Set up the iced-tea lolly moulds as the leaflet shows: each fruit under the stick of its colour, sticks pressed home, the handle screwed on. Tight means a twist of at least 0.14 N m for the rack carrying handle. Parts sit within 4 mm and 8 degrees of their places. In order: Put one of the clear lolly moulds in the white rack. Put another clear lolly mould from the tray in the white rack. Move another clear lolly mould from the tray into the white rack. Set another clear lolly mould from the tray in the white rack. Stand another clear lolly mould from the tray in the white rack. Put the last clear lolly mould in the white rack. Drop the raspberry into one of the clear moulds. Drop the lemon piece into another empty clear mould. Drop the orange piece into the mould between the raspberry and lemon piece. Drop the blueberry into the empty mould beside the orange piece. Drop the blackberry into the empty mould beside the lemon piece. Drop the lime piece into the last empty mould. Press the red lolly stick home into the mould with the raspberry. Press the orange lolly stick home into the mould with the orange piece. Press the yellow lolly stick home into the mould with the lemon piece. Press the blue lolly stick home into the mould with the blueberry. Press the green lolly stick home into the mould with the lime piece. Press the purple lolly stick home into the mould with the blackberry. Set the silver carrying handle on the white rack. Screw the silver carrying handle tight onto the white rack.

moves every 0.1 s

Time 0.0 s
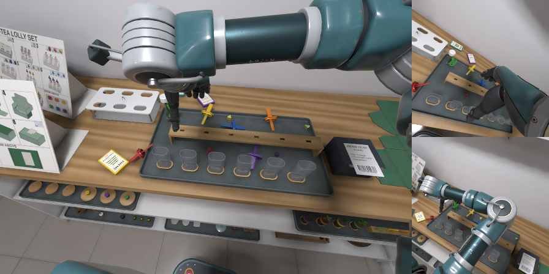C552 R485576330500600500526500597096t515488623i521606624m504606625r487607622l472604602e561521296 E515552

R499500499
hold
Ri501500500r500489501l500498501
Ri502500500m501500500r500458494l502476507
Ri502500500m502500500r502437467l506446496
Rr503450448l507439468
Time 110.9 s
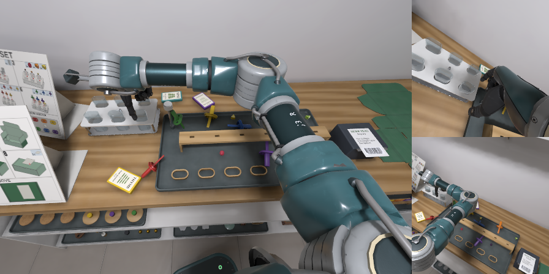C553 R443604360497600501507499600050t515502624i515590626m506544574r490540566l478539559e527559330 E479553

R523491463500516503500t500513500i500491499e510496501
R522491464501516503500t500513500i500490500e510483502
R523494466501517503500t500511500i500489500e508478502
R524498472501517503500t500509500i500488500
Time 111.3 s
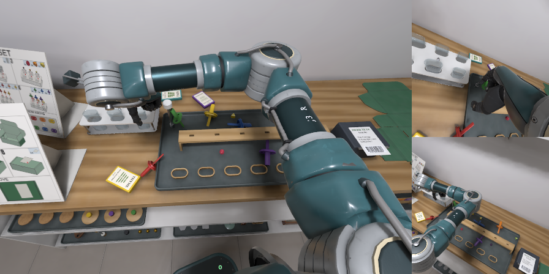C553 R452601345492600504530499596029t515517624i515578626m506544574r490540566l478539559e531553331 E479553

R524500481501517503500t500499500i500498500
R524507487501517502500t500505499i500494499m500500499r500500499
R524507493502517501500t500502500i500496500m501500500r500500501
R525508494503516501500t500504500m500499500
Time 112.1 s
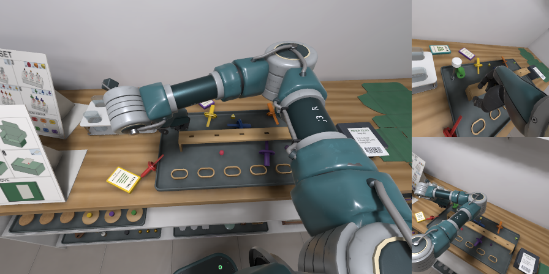C553 R473606338489598516571496571011t516528623i516564624m506543573r490540565l479539559e539553331 E479553

R524506493502516502500i499505501m500500501r500500501l500500501e503449496
R524503493503517502500e505471496
R524507493502517502500e507490498
R524508494502517502500e506490498
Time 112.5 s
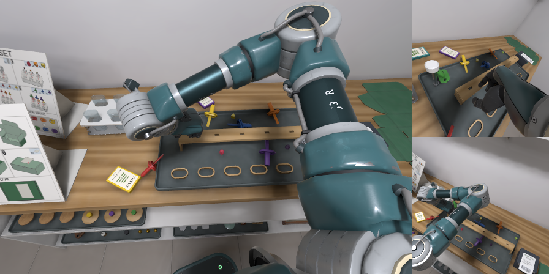C553 R484608336491597523585496552017t515524624i515569625m507544574r490540566l479539560e541538329 E479553

R523508493503517502500e505490498
R523508492503516501500e505491497
R523507492503516501500e506490497
R524507492503516502500e508490497
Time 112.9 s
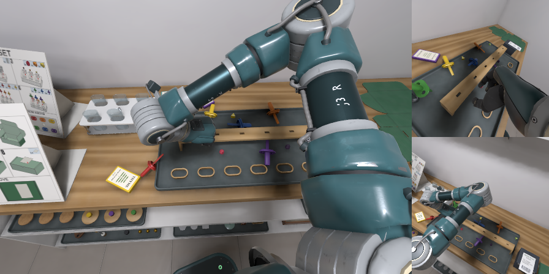C553 R494611333494596529595497530017t515524624i515569625m507544574r490540566l479539560e543533328 E479553

R525507492503517502500e510493498
R525510493502516502500e513501499
R523514495502513501500
R522522497501509501500
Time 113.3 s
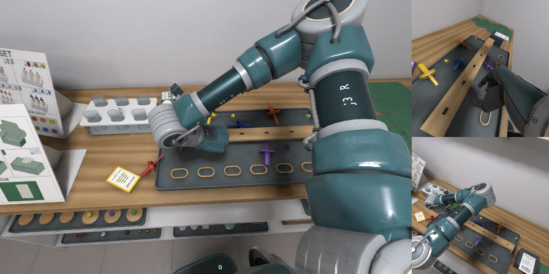C553 R504616331498594533600499508017t515524624i515569625m507544574r490540566l479539560e548534328 E479553

R521530500
R519531502500501500500
R514526503
R508516502e509515500
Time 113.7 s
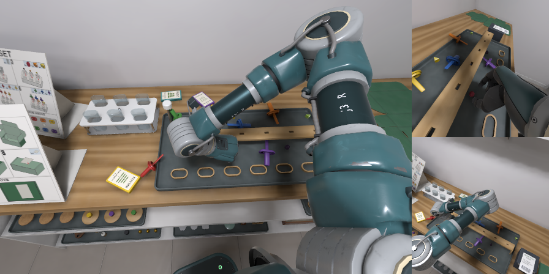C553 R512628332499594534600500505017t515524624i515569625m507544574r490540566l479539560e552541328 E479553

hold
hold
R499499499
hold
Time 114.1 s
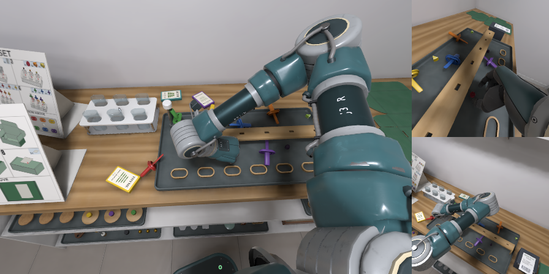C553 R513630333499594534600500505017t515524624i515569625m507544574r490540566l479539560e554543328 E479553

hold
R499501500
R498502502
R498504502
R497506502
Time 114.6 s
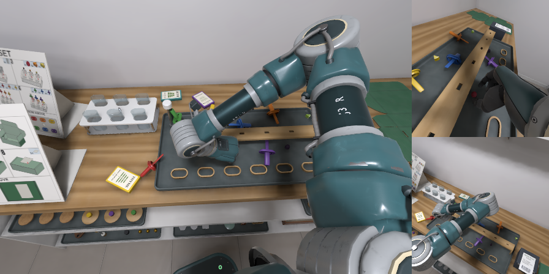C553 R513631334499594534600500505017t515524624i515569625m507544574r490540566l479539560e553544328 E479553

R498507502
R498507502
R499507502
R499507502
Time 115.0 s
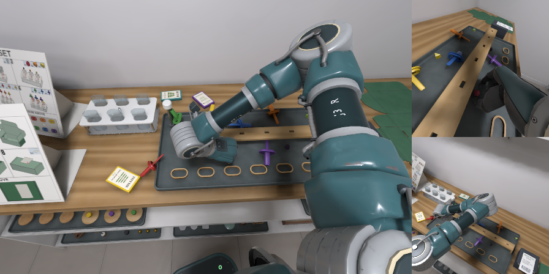C553 R512634335499594534600500505017t515524624i515569625m507544574r490540566l479539560e552546329 E479553

R499505501
R499503501
hold
hold
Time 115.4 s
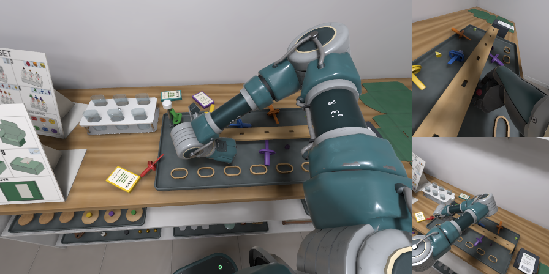C553 R512635336499594534600500505017t515525624i515569625m507544574r490540566l479539560e552546329 E479553

R500501499
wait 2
R501501498
R502501497
hold
